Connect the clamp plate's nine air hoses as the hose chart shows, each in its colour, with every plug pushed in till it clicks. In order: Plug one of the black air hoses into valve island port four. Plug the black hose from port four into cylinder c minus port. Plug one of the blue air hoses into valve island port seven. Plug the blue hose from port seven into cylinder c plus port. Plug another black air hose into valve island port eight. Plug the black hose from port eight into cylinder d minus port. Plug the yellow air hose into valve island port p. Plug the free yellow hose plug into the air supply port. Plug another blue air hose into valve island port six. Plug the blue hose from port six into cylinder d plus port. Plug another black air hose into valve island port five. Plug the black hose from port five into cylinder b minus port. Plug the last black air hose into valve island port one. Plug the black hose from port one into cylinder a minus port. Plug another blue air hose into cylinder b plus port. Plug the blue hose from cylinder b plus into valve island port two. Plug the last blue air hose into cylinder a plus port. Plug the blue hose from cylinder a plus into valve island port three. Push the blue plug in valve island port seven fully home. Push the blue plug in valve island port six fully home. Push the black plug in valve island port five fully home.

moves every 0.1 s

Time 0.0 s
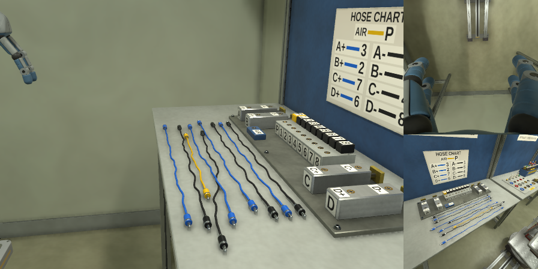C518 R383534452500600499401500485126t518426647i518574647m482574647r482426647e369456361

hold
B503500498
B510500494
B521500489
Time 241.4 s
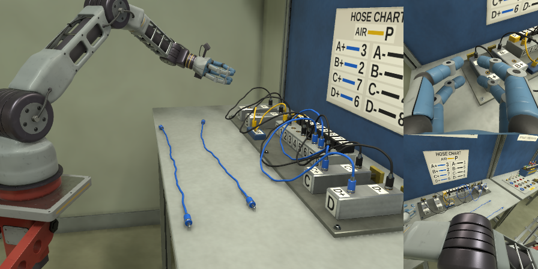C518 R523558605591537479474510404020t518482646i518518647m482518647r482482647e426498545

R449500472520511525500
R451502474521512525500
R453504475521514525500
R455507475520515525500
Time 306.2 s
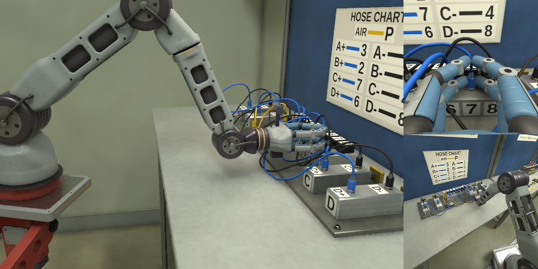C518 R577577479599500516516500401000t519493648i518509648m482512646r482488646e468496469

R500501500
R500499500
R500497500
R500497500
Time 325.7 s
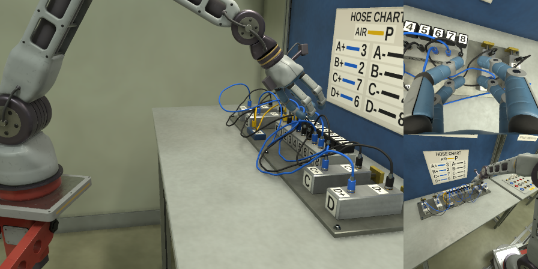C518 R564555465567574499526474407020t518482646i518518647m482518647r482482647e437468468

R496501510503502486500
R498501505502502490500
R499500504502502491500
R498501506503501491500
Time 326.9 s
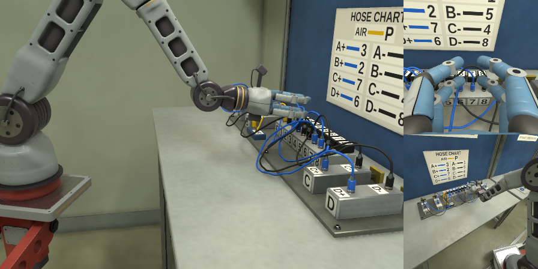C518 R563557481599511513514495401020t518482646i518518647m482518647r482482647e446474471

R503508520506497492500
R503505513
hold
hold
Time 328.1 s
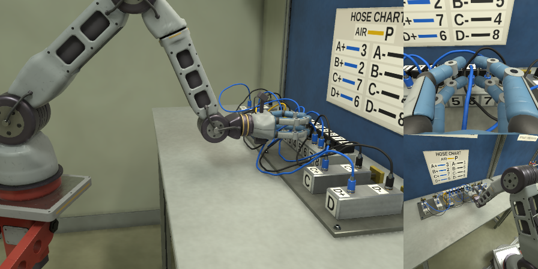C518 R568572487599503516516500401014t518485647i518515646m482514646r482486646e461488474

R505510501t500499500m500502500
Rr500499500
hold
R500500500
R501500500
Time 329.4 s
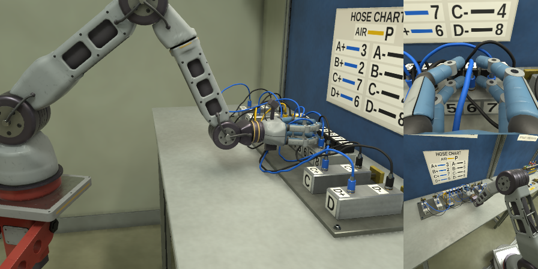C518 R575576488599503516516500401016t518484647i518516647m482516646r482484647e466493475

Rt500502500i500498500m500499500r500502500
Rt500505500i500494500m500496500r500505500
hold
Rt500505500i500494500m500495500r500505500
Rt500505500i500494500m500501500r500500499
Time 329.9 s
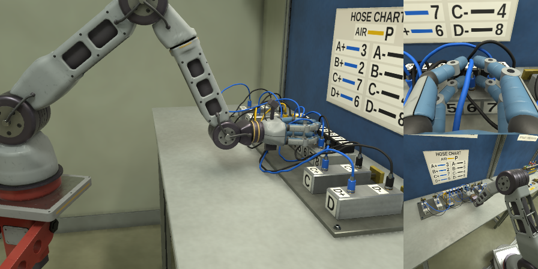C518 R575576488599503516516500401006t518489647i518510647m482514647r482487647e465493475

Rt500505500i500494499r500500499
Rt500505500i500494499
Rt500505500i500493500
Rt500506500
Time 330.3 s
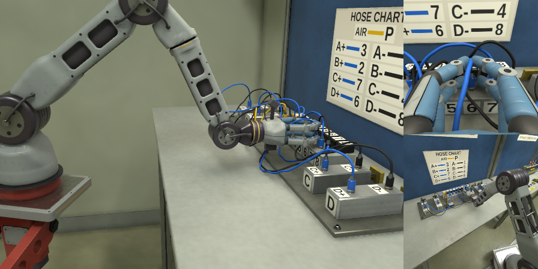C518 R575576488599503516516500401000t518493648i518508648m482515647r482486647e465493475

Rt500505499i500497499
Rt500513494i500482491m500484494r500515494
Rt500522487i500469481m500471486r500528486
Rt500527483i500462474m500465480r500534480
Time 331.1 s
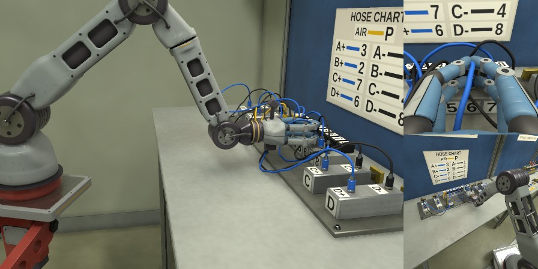C518 R575576488599503516516500401000t518495647i518506648m482512646r482489646e465493475

Ri500488495m500492498r500508498
Rm500492497r500508497
R501501500
R501503500
R501505500
R501507500
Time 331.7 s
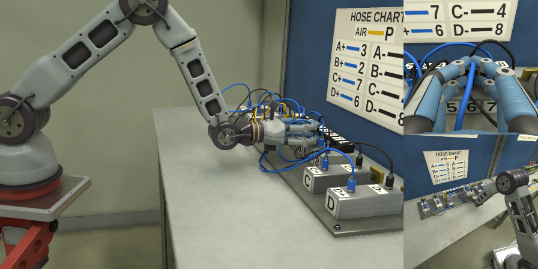C518 R575577488599503516516500401000t518495647i518506648m482513646r482488646e466493475

R501509500
R501509500
R501509500
hold
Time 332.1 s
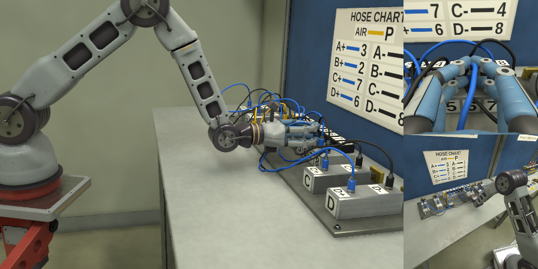C518 R575578488599502516516500401000t518495647i518506648m482512646r482488646e467494475

hold
hold
R499507500
hold
R499507500
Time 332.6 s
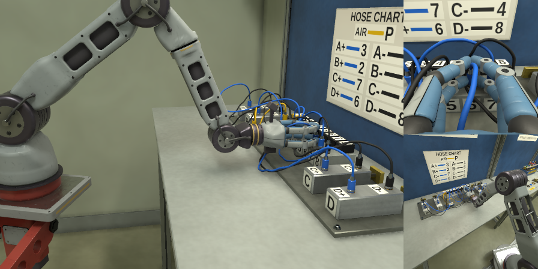C518 R574578488599502516516500401000t518495647i518506648m482512646r482488646e467494475

hold
R500507500
R500507500
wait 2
R500503500
R500500500
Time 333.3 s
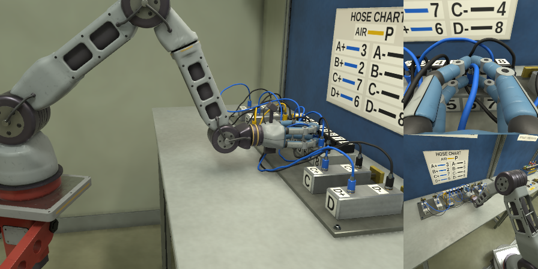C518 R574578488599502516516500401000t518495647i518506648m482512646r482488646e467494475

R500498500
R500497500500500500500
hold
hold
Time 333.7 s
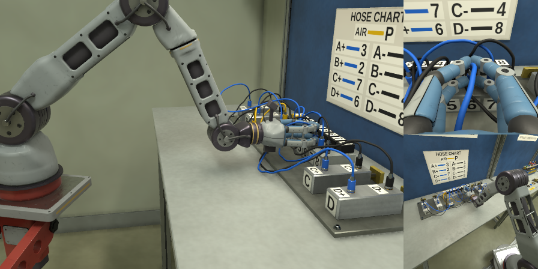C518 R574577488599503516516500401000t518495647i518506648m482512646r482489646e466493475

hold
hold
hold
R501498501
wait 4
Rt500504497i500492495m500494498r500506498
Rt500497499i500500498m500499500r500501500
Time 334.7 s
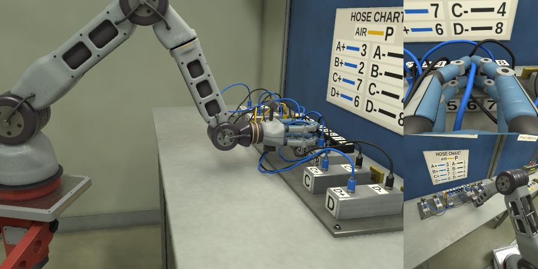C518 R574577488599503516516500401000t518495647i518506648m482512646r482489646e466493475

R501498500t500491500i500508499m500502501r500497501
Rt500491500i500509499m500503501r500496501
Ri500509499r500496500
Ri500505500m500502500r500497500
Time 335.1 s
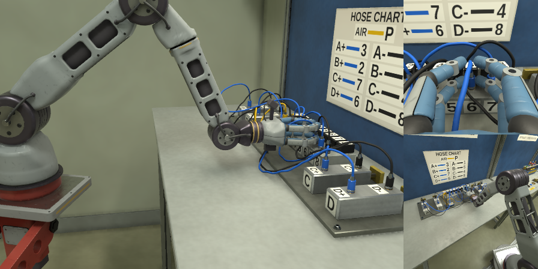C518 R574576488599503516516500401012t518486647i518513646m482515647r482486646e466493475

Ri500502500m500501500
hold
R501500500m500499500
R502500500t500501500m500498500
R502500500t500505500i500496500m500495500r500504500
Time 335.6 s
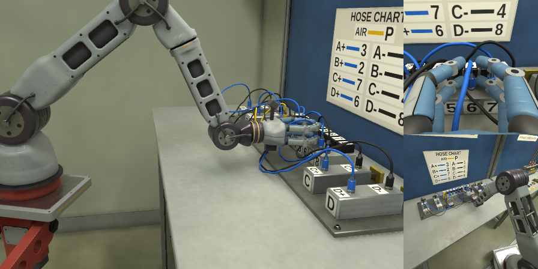C518 R575576488599503516516500401014t518485647i518516646m482515647r482484646e466493475

Rm500494500
Rt500505499i500496500m500499499r500504500
Rt500505500i500495500m500500499r500499500
Rt500505500
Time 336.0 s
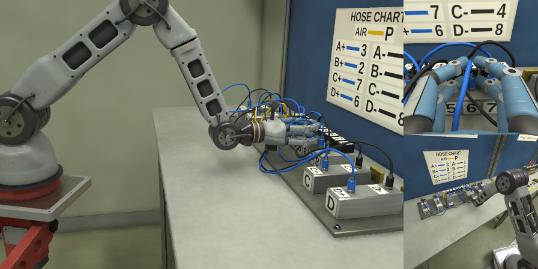C518 R575576488599503516516500401004t518491646i518511646m482514647r482486647e466493475

Rt500504500i500495500
Rt500505500i500495500
Rt500506500i500495500
R500498501i500494500
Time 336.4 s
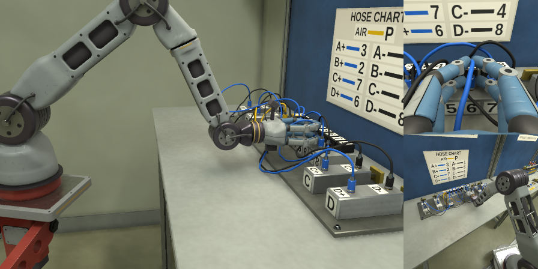C518 R575576488599503516516500401000t518494648i518509648m482514647r482485647e466493475

R500497501t500503499i500497499r500501500
R501497500t500512494i500484492m500486495r500514495
Rt501521488i500471483m500472487r500527488
Rt501528481i500461473m500463477r500535478
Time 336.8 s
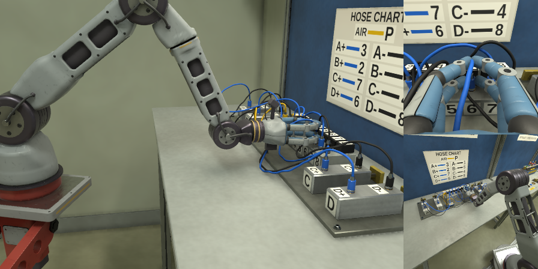C518 R575576488599503516516500401000t518497647i518507647m482512646r482489646e465493475

Rt501527483m500464478r500534479
Rt501525484i500464476m500465479r500532480
R500499500t501518488i500471482m500472484r500526485
R500500500t501502496i500490493m500488494r500511495
Rt501488499i500507499m500503499r500496500
R499500500t500486500i500512500m500506500r500493501
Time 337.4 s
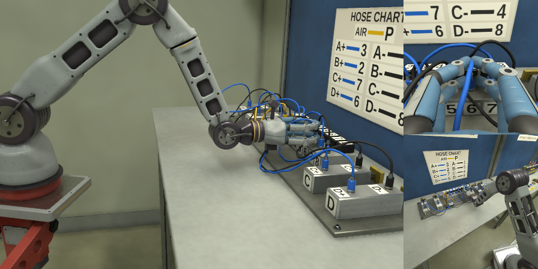C518 R575576488599503516516500401000t519494645i518506645m482513646r482488646e466493475

R492499499t500485501i500515502m500506501r500493501
R483497497t500493501i500509501r500494501
R480490497t500499501i500503501m500501501r500498501
R482484498i500499500
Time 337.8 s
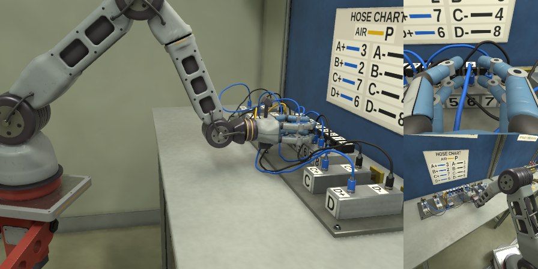C518 R569574487599503516516500401022t519481646i518519647m482519647r482481647e463489474

R486479499t500501500r500501500
R489477499
R492475500
R495474501
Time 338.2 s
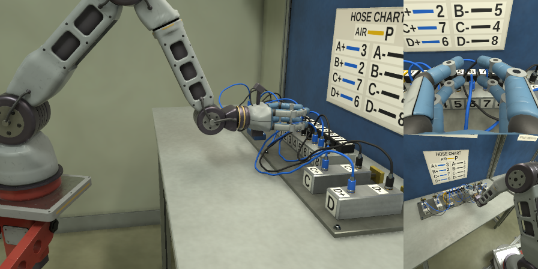C518 R564564487599503516516500401020t519482647i518518647m482518647r482482647e455481474

R496479508
R496485515
R497493521
R497498521
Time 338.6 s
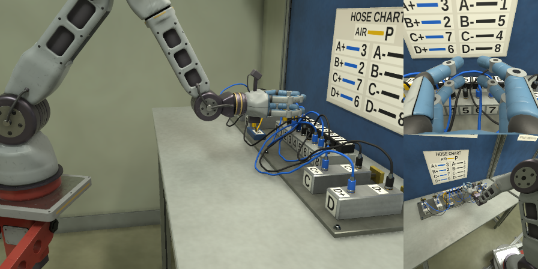C518 R563557492599503516516500401020t519482647i518518647m482518647r482482647e449477477

R498501516
hold
hold
hold
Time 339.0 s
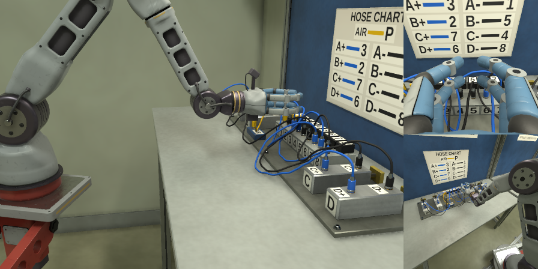C518 R562558496599503516516500401020t519482647i518518647m482518647r482482647e449477479

hold
hold
R500501500
hold
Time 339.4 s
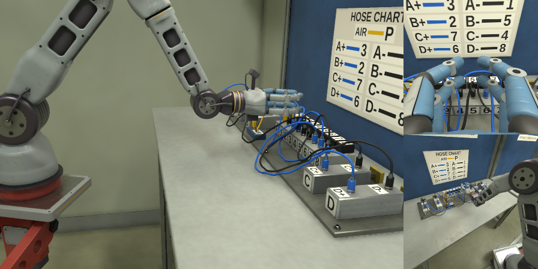C518 R562558496599503516516500401020t519482647i518518647m482518647r482482647e449477479

R500501500
hold
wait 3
R500503501500506500500t500501500i500498500m500498500r500502500
R501506503500512500500t500505499i500493498m500492498r500507498
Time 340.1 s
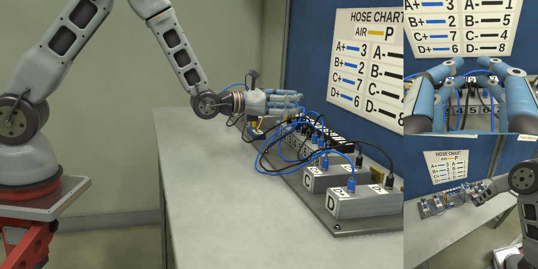C518 R562558496599503513513500401019t519482647i518518647m482518647r482482647e450478480

R501509505500514500500t500501500i500499500m500498500r500501500
R501511504500514500500t500502499i500496499m500496499r500504499
R502515503500509500500t500499501i500502501m500503501r500498501
R503519502
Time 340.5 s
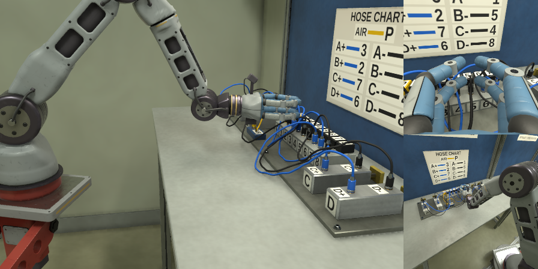C518 R563563497600503496496499400013t518485646i518514646m482514646r482486646e452481487

R504519500500501500500
R505519500500500500500m500501500
R506517500500498500500
R507515499500496500500
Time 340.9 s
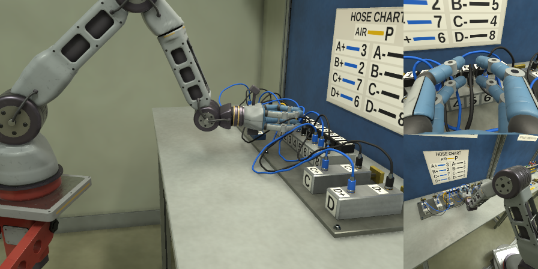C518 R565571497600503496496499400016t519484647i518516647m482516647r482484647e458487488

R506512499500494500500
R505508498500494500500
R503504499500496500500
R501502500
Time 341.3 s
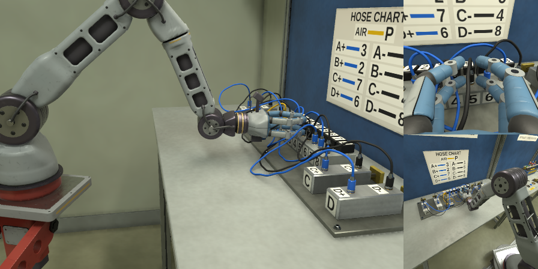C518 R567574497600503503503499400016t519484647i518516647m482516647r482484647e461490486

hold
hold
R505501500500498500500
R509502500500497500500
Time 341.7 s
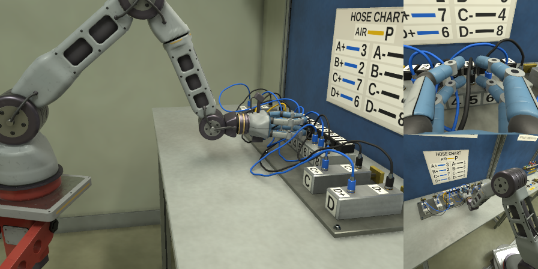C518 R569575497600503505505499400016t519484647i518516647m482516647r482484647e462490485

R512503499500496500500
R511502499500496500500
R509502499500497500500
R507502499500498500500
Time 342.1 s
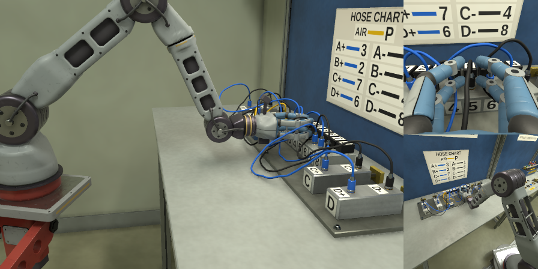C518 R572576497599503510510500401016t519484647i518516647m482516647r482484647e464492483

hold
hold
hold
Rt500505500i500497500m500496500r500499501
Rt500506500i500495500m500495500
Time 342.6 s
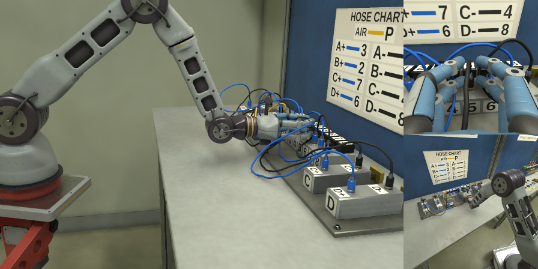C518 R573576497599503511511500401015t519485647i518516647m482515647r482485646e464492482

Rt500506500i500495500m500495500
Rt500506499i500495500m500495500r500499500
Rt500506500i500495500m500499500
Rt500506500i500495500m500500499
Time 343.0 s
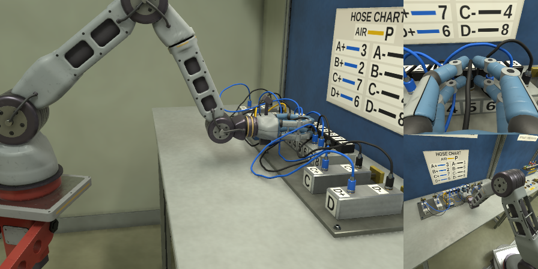C518 R573576496599503510511499401003t518492647i518510647m482512647r482486646e464492482

Rt500506499i500494499
Rt500504498i500493499
Rt500508496i500490496m500492497r500505498
Rt500510496i500488495m500490497r500507498
Rm500490497r500507498
Rt500511495i500488494m500490496r500508497
Rt500512495i500486494m500489496r500509497
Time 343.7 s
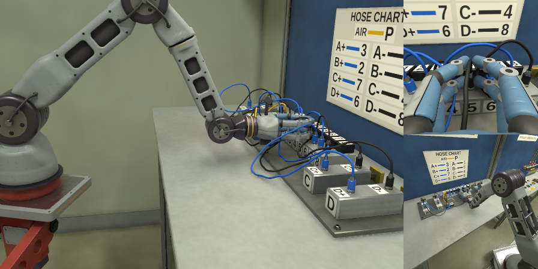C518 R573576497599503510510499401002t518493648i518510648m482512646r482487646e464492483

R501501501t500513494i500484493m500487495r500510496
R501502501t500514494i500483492m500486494r500511496
R501504500t500515493i500482491m500484493r500512495
R501506500i500480491m500483493r500513495
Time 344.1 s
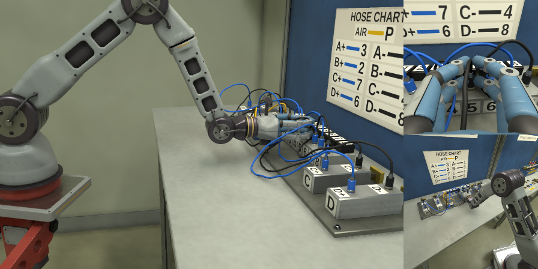C518 R573576497599502510510499401001t518493648i518510647m482511646r482488645e465493483

R501508500t500516492i500479490m500482492r500515494
R500509501t500517491i500478489m500481491r500516493
R500509501t500518491i500477488m500480490r500517492
Ri500476488m500479490r500518492
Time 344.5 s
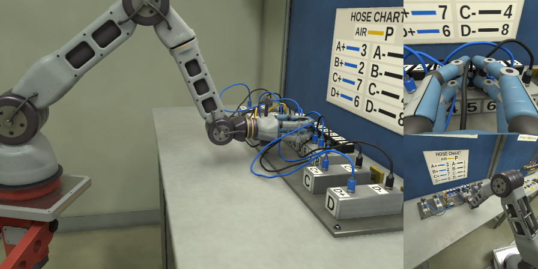C518 R573577497599502510510499401001t518493648i518510647m482511646r482489645e465493483

Rt500519490i500474487m500478489r500519491
R501508500t500518491i500477488m500480490r500516492
Rt500513494i500483493m500486494r500510496
Rt500509496i500489496m500492497r500505499
Rt500510495i500487495m500490496r500506498
R500508500t500510496i500488495m500491497r500506498
Rr500505498
R500508500t500510496m500492497
hold
R500505500
R500501500
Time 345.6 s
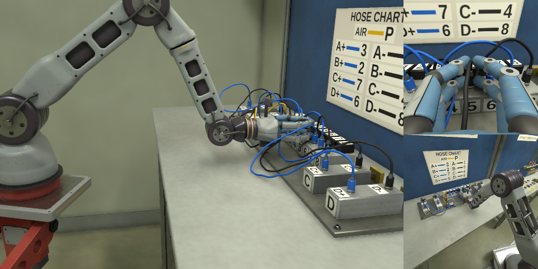C518 R573577497599502510510499401002t519493648i518510647m482511646r482488645e465494483

R500498501
R500497501
R501497500m500492497
hold
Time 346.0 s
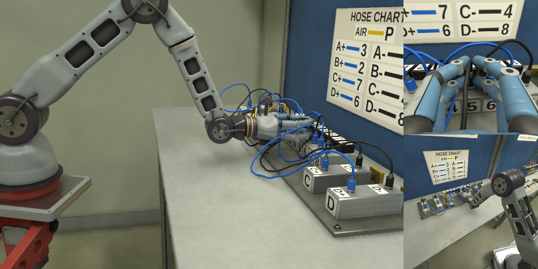C518 R573576497599503510510499401002t519493648i518510647m482511646r482489645e464492483

R501498500
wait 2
R501499500t500508496i500490496m500493497r500504499
R501500500t500501498i500496498m500499499r500501500
Rt500493498i500504499m500504500r500496501
R500500500t500491499i500507500m500506501r500495502
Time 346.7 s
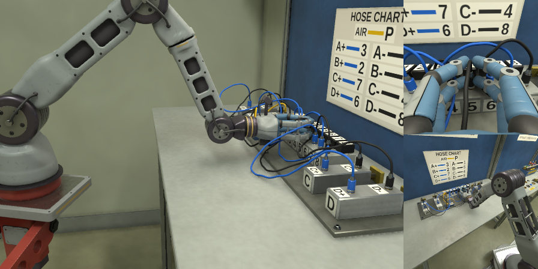C518 R573576497599503510510499401003t519490647i518510647m482512646r482488645e464492483

R496499501500501500500t500491499i500508500m500506501r500494502
R491497501500503500500t500498500i500504500m500502501r500497502
R487495501500505500500t500498500i500504500m500503500r500494501
R486494501500506500500t500497500i500504500m500504500r500494500
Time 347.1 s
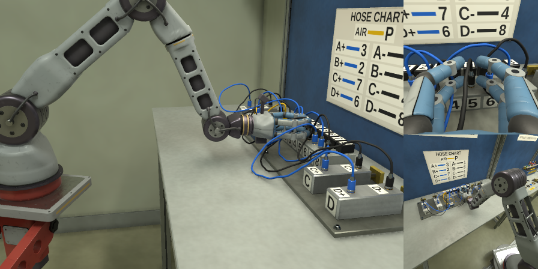C518 R570575497600503507507499400017t518484646i518517647m482516647r482483647e462490484

R487489502500506500500r500496500
R489482502500506500500
R490477501500505500500
R491473500500504500500
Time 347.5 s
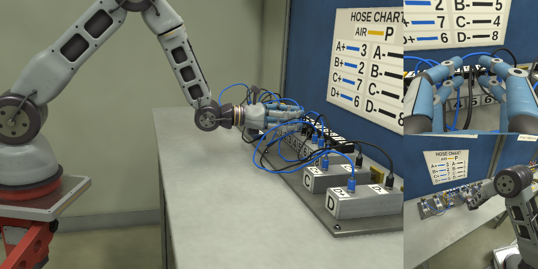C518 R565568497600503499499499400024t518480646i518520647m482520647r482480647e456485487

R492472499
R493474499
R494479499
R495484499
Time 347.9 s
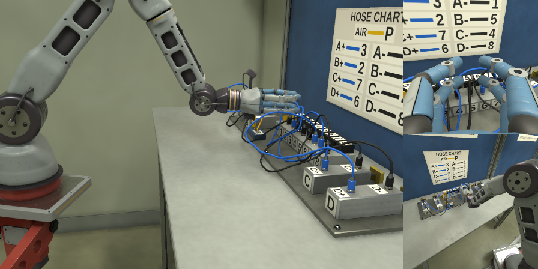C518 R562558497600503497497499400024t518480646i518520647m482520647r482480647e448477486

R497491500
hold
hold
hold
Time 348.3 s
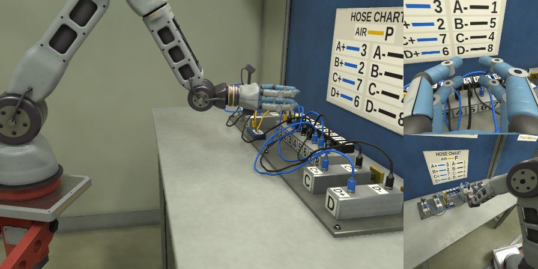C518 R561555497600503497497499400024t518480646i518520647m482520647r482480647e446476486

hold
hold
R492486499
R483472497t500498500i500502500m500502500r500499499
R473463495t500495500i500505500m500505500r500495499
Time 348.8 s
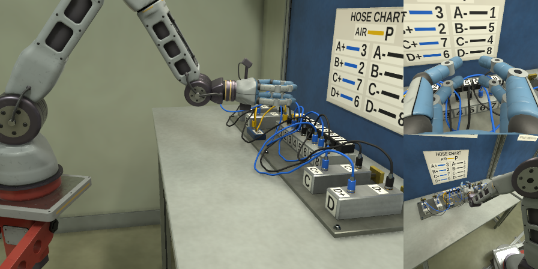C518 R557550496600503497497499400025t518480646i518521647m482520647r482479647e441472484

R467466495t500492500i500508500m500508500r500492500
R461466494t500490500i500510500m500510500r500489500
R459470493t500489500i500511500m500512500r500488500
R463474493t500489500i500512500m500512500r500488500
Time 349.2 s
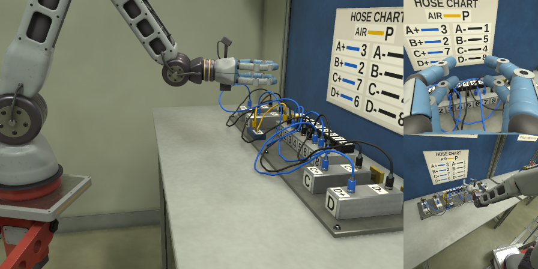C518 R542536494600503497497499400046t518469646i518531647m482531647r482469647e421461480

R470480495t500489500i500512500m500512500r500488500
R483489497t500488500i500512500m500512500r500488500
R494496499t500488500i500512500m500512500r500488500
Rt500489500i500512500m500512500r500488500
